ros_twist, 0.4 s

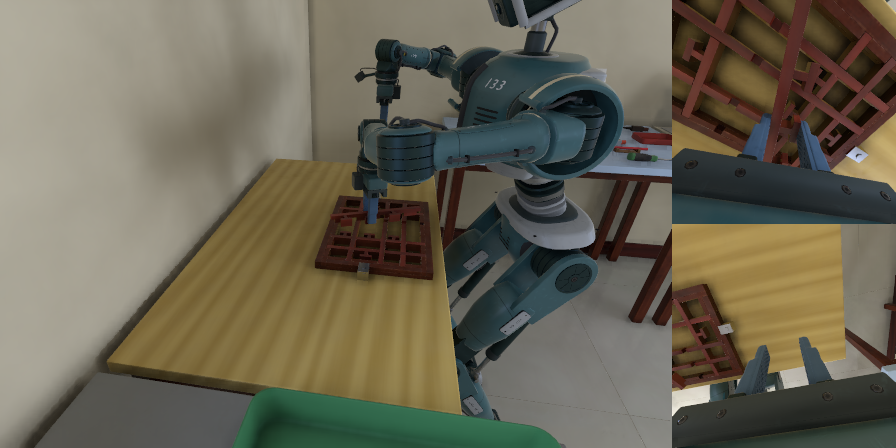R 284 -339 203, 0 -1 -100, -20 -98 0, 39. L 360 23 73, 0 0 -100, -16 99 0, 33. Base. Camera 471 886 548, -3 -86 -50, -100 3 0

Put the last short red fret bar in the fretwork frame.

right_twist: {linear: {x: 0.000, y: 0.000, z: 0.000}, angular: {x: 0.00, y: 0.00, z: 0.00}}
right_gripper: {position: 0.039}
left_twist: {linear: {x: -0.020, y: -0.097, z: -0.041}, angular: {x: -0.01, y: 0.00, z: -0.66}}
left_gripper: {position: 0.000}
cmd_vel: {linear: {x: 0.000, y: 0.000}, angular: {z: 0.000}}
